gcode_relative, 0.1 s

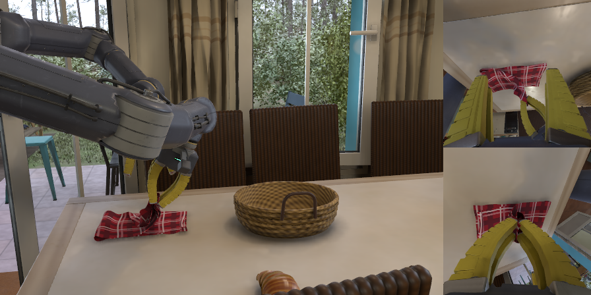R 460 113 848, -44 0 -90, -90 -4 44, 1. L 440 281 872, 0 -37 -93, 100 3 -1, 100. Camera 503 -939 1225, 11 97 -22, 99 -12 -2

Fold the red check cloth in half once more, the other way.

T1 G91 G1 X6.4 Y0.6 Z-8.4 A0.0 B1.1 C0.0 S0.6
T2 G91 G1 X0.0 Y0.0 Z0.0 A0.0 B0.0 C0.0 S100.0
